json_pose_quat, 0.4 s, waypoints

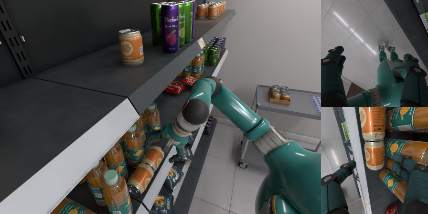R 459 -308 102, 35 -36 -87, 61 -61 50, 81, tips 0 -50 145, 12 48 147, -12 48 147. L 382 242 145, 0 0 -100, 0 -100 0, 126, tips 0 75 145, 12 -74 147, -12 -74 147. Camera 588 118 578, -26 -80 -54, -94 34 -5
{"right": {"position": [0.459, -0.308, 0.102], "rotation": [0.240, 0.893, 0.369, 0.098], "gripper": 0.081, "thumb": [0.000, -0.050, 0.145], "index": [0.012, 0.048, 0.147], "middle": [-0.012, 0.048, 0.147]}, "left": {"position": [0.382, 0.242, 0.145], "rotation": [0.000, -1.000, 0.000, 0.000], "gripper": 0.126, "thumb": [0.000, 0.075, 0.145], "index": [0.012, -0.074, 0.147], "middle": [-0.012, -0.074, 0.147]}}

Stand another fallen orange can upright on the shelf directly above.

{"right": {"position": [0.462, -0.312, 0.090], "rotation": [0.246, 0.891, 0.368, 0.101], "gripper": 0.075, "thumb": [0.000, -0.045, 0.145], "index": [0.012, 0.045, 0.147], "middle": [-0.012, 0.045, 0.147]}, "left": {"position": [0.382, 0.241, 0.145]}}
